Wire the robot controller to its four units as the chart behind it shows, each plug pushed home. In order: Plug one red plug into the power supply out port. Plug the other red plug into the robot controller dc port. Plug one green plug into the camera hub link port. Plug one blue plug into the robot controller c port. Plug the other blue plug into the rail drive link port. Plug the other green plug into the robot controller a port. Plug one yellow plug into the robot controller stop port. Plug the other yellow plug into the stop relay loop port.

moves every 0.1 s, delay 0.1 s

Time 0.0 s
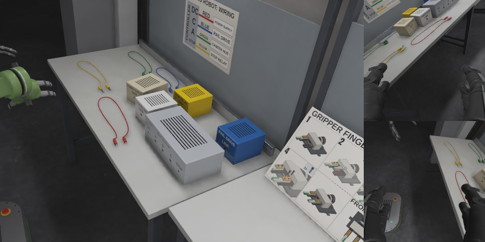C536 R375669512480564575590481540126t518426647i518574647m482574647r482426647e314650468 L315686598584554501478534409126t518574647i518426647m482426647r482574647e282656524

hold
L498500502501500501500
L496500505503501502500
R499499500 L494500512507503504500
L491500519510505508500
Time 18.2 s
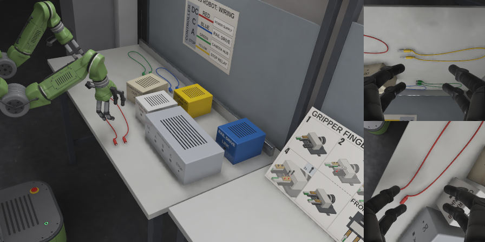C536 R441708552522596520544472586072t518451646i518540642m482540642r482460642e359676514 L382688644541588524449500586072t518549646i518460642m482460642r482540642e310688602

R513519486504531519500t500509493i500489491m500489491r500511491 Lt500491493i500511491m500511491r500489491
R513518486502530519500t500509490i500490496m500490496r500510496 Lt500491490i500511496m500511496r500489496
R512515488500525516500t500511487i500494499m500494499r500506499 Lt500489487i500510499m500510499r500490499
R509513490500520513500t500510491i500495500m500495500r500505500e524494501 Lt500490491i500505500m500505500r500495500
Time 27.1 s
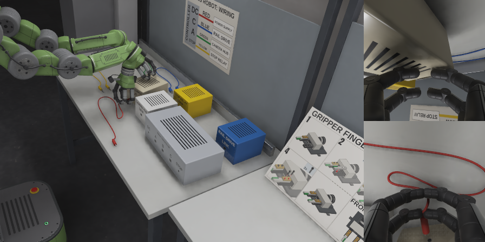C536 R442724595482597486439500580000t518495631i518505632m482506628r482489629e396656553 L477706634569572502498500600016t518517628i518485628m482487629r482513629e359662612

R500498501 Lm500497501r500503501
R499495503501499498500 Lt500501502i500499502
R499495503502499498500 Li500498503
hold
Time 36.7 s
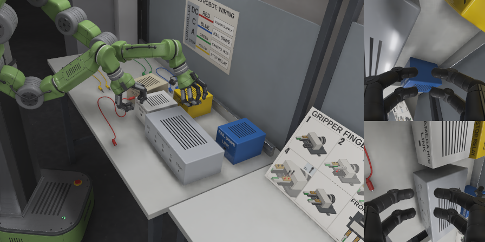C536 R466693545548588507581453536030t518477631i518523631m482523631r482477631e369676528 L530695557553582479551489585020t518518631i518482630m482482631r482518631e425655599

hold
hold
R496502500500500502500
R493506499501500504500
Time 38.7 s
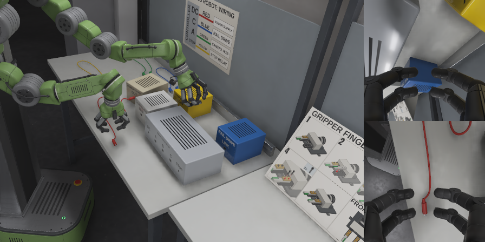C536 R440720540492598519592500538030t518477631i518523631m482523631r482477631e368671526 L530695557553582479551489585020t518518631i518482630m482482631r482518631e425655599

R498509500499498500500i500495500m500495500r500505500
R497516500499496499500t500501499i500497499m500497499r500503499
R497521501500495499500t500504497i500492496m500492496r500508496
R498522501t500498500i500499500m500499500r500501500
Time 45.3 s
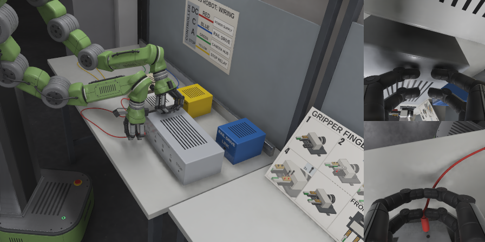C536 R462725532489599495460500591000t518495631i518504631m482507630r482490629e393674529 L503705551538585463571499571015t518517627i518486626m482485629r482515629e410672603

R500497501 Lt500501503r500502501
R501494502 Li500497504m500498501
R501494503
hold
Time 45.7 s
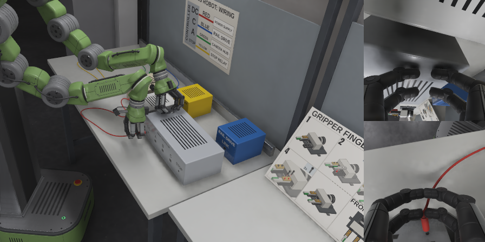C536 R462723532489599495460500591000t518495631i518504631m482507630r482490629e393673529 L503705551538585463571499571015t518517627i518486626m482484630r482516630e410672603

R501500501
R502502501
R503502501
R503502502
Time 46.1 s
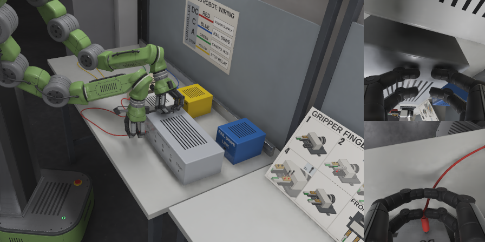C536 R463723533489599495460500591000t518495631i518504631m482507630r482490629e394673529 L503705551538585463571499571015t518517627i518486626m482483630r482517630e410672603

R503502502
R503502501
R503503501
R503504502
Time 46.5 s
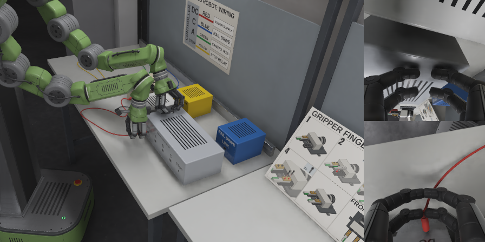C536 R464724533489599495460500591000t518495631i518504631m482507630r482490629e395673529 L503705551538585463571499571015t518517627i518486626m482483630r482517630e410672603

R502503502
hold
hold
R504499503
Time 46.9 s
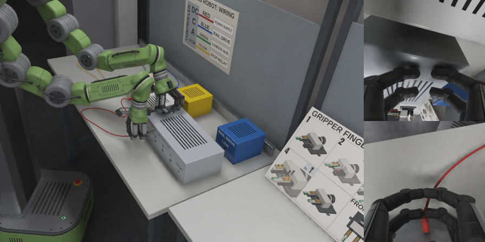C536 R464725533489599495460500592000t518495631i518504631m482507630r482490629e395673529 L503705551538585463571499571015t518517627i518486626m482483630r482517630e410672603

R506498505
R507498505
R508499505
R507498505
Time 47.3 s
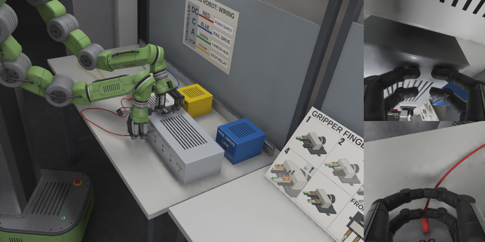C536 R465725534489599495460500592000t518495631i518504631m482507630r482490629e397672530 L502705551538585463571499570015t518518627i518486626m482483630r482517630e410672603

R506498505
R504499504 Li500497504
hold
R503499503
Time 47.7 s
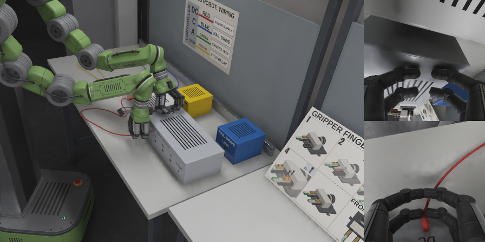C536 R466725534489599495460500592000t518495631i518504631m482507630r482490629e397672530 L502705551538585463571499570015t518518627i518486626m482483630r482517630e410672603

R502500502 Lt500500503m500501500
R500501500
R499501500 Lr500499500
R499501500
hold
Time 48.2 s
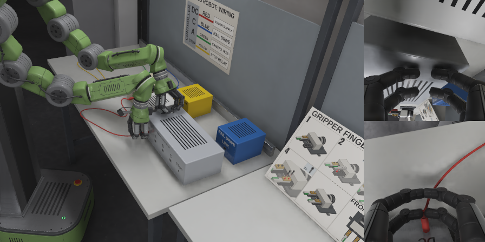C536 R466725534489599495460500591000t518495631i518504631m482507630r482490629e397673530 L503705551538585463571499571015t518517627i518485627m482484630r482516630e410672603

Lr500501500
Lm500499500
R501500501t500516487i500475479m500477482
Rt500510492i500482486m500484488r500516491
Rt500498498i500499495m500498496r500504498
Rt500490500i500511499m500508500r500494501 Lr500499500
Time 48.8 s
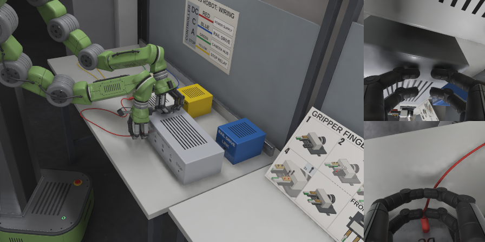C536 R466725534489599495460500592000t518495631i518504631m482507630r482490629e397673530 L503705551538585463571499571015t518517627i518486627m482483630r482517630e410672603

Rt500490501i500512500m500509500r500493502 Lm500501500
Rt500492501m500509500r500492502
Rm500505500r500496501
Rm500501500r500499500
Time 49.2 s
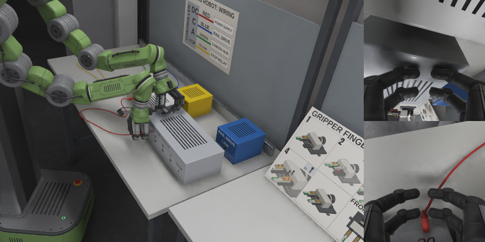C536 R466725534489599495460500591014t518485631i518514631m482516630r482484630e397673530 L503705551538585463571499571015t518517627i518486627m482484630r482516630e410672603

hold
Lm500499500r500501500
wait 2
R500495500 L495514502
R500490500t500497500i500503500m500502500r500498500 L495507502
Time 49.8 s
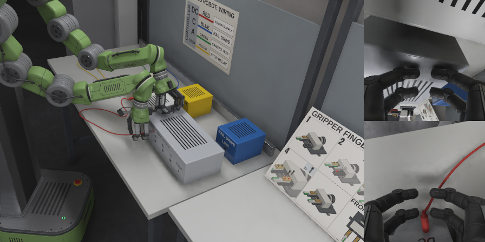C536 R466725534489599495460500591017t518483631i518516631m482517630r482483631e397673530 L503705551538585463571499571015t518517627i518486627m482483630r482517630e410672603

R500482500501500496500t500494500i500507500m500506500r500494500 L495497503
R499475501501500491500t500494500 L495487505500500500500
R498469501502500484500 L494484514502500498500t500502501i500497501m500499500r500501500
R497466501503500478500 L491488524504501497500t500504500i500495500m500496500r500504500
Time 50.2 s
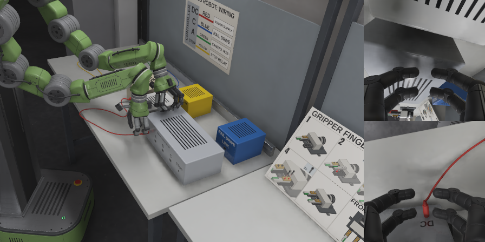C536 R467716534499600497460503591028t518478630i518522631m482522630r482478631e393672529 L502702553537586464571499570018t518518630i518484630m482483630r482517630e410672603

R498465500504500476500 L488493536506501497500t500505500i500494500m500494500r500506500
R500466500504500476500 L486495547508501496500
R501472500503499479500 L485497553510502496500
R501478500502499483500 L484497556510502496500
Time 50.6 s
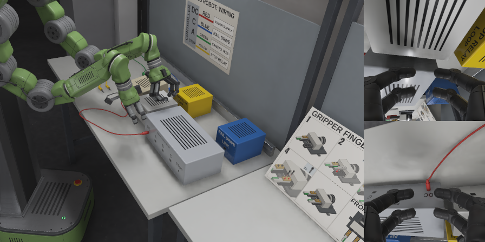C536 R467701535534594503462511592030t518477630i518523631m482522630r482477631e379678528 L496699571541587472572488568028t518522630i518478630m482478630r482522630e405676609

R501484500502500488500 L484497557510502497500
R500490501501500493500e494507499 L483497557511502498500
R499496501500500497500 L483497557511502499500
R499499500 L483497557510503501500
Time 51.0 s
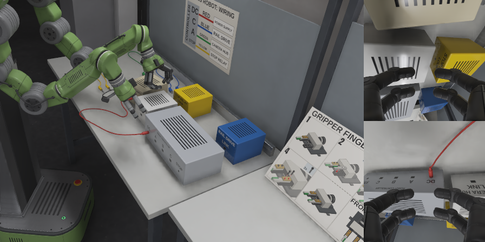C536 R468695535549587505464515592030t518477630i518523631m482523630r482477631e373682527 L488698599545588485574473562029t518523630i518478630m482477630r482523630e395683618

L483497558509503503500
L483499558508503505500
L483500557507504507500
L483500556506504508500
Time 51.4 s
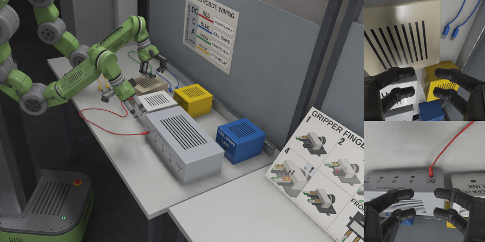C536 R468695535549587505464515592030t518477630i518523631m482523630r482477631e373682527 L481697621540591492578471556029t518523630i518478630m482477630r482523630e392683624

L483500556505504510500
L484501556505504512500
L484502555504504513500
Re501501500 L484502554503505513500e507474519
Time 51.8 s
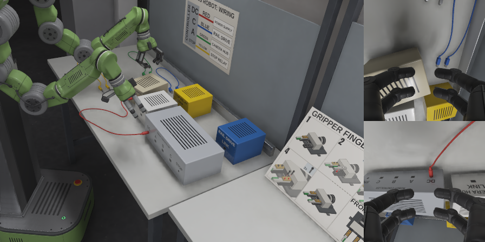C536 R468695535549587505464515592030t518477630i518523631m482523630r482477631e373682527 L474698646525597497585480549029t518523630i518478630m482477630r482523630e394679632

L484506552503505513500
L484514548503504512500
L487526539503503510500
L491534529502502507500
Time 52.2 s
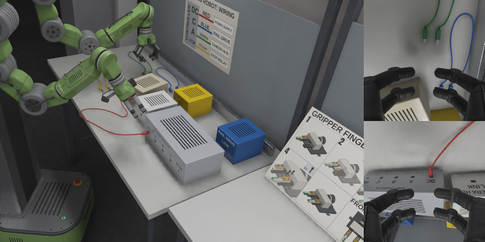C536 R468695535549587505464515592030t518477630i518523631m482523630r482477631e373682527 L466703668506600498591495542029t518523630i518478630m482477630r482523630e397671640

L494536517502501504500
L497533507
L498524502501500500500
L499514500
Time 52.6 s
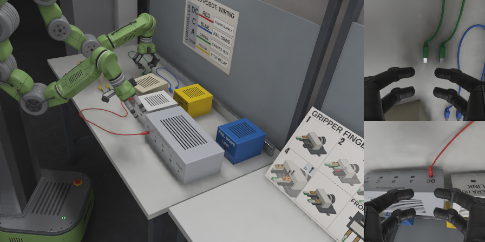C536 R468695535549587505464515592030t518477630i518523631m482523630r482477631e373682527 L464718675499600499591501541029t518523630i518478630m482477630r482523630e398677643

L499506498
hold
L499500499
hold
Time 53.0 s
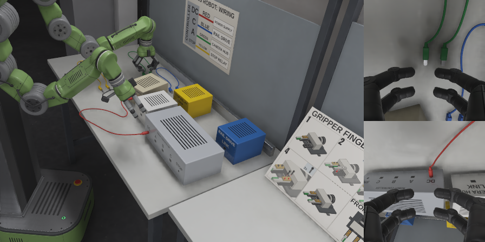C536 R468695535549587505464515592030t518477630i518523631m482523630r482477631e373682527 L464721674500600500591500540029t518523630i518478630m482477630r482523630e397678643

hold
hold
L499499499
R498499499 L500499498
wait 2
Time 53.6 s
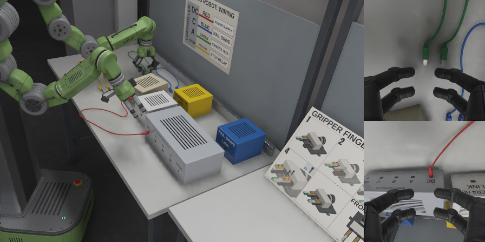C536 R468695535549587505464515592030t518477630i518523631m482523630r482477631e373682527 L464721674500600500591500540029t518523630i518478630m482477630r482523630e397678642

R499500499
hold
L499501500500500499500t500494500i500505500m500505500r500495500
L499506500501500498500
L499513500502500497500m500505500
L499519500502501495500t500501500i500502499m500502499r500498499
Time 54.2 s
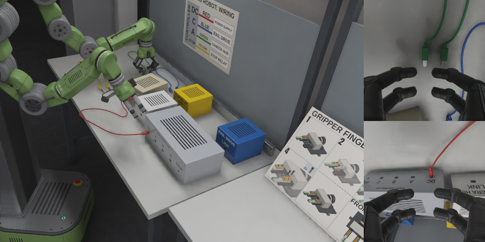C536 R468695535549587505464515592030t518477630i518523631m482523630r482477631e373682527 L465723674502600501591498541020t518518630i518481630m482481630r482519630e396679642

L498521500502501495500t500497499i500507497m500507497r500493497
L499520500t500502500i500500501m500501500r500500501
L499516500501500498500t500498499i500505499m500506499r500495499
L499510499t500500501i500498502m500498502r500502502
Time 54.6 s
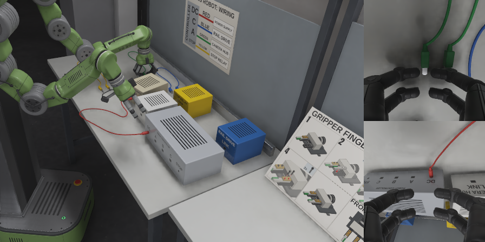C536 R468695535549587505464515592030t518477630i518523631m482523630r482477631e373682527 L465732675507600503591493540016t518517630i518485629m482485629r482516629e392683640

L499505499
hold
Lt500501501
Lt500501501i500499500
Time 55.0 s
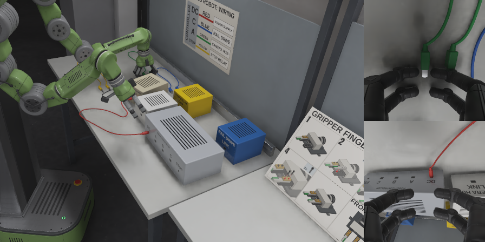C536 R468695534549587505464515592030t518477630i518523631m482523630r482477631e373682527 L465734675508600504591491540016t518516630i518484631m482484631r482517631e391683640

Lt500495501i500505500m500505500r500495500
hold
Li500505500m500505500r500495500
Lt500496500i500505500m500505500r500495500
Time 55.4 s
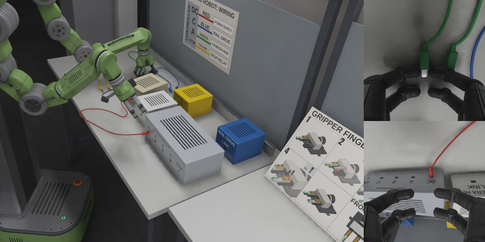C536 R468695534549587505464515592030t518477630i518523631m482523630r482477631e373682527 L465734675508600504591491539009t518513631i518487631m482487631r482513631e391683640

Lt500496500i500505500m500505500r500495500
Lt500501500i500501500m500505500r500495500
Lm500505500r500495500
Lt500497498i500506497m500504498r500496498
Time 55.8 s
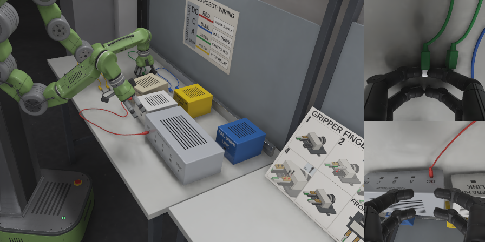C536 R468695535549587505464515592030t518477630i518523631m482523630r482477631e373682527 L465735675508600504591491540007t518512631i518490631m482493631r482507631e391684640

Lt500489494i500515491m500512491r500488491
Lt500484490i500522485m500520484r500480484
Li500521485
Lt500490494i500516490m500514491r500486491
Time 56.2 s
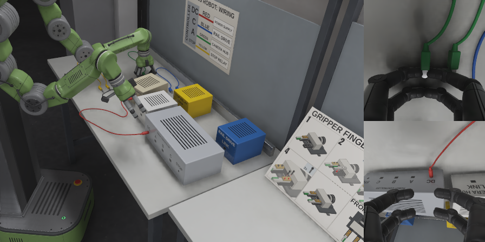C536 R468695535549587505464515592030t518477630i518523631m482523630r482477631e373682527 L465735675508600503591492540002t518509630i518491630m482494629r482506629e391684640

Lt500494497i500511494m500509495r500491495
Lm500509494r500491494
hold
L499497499t501494496
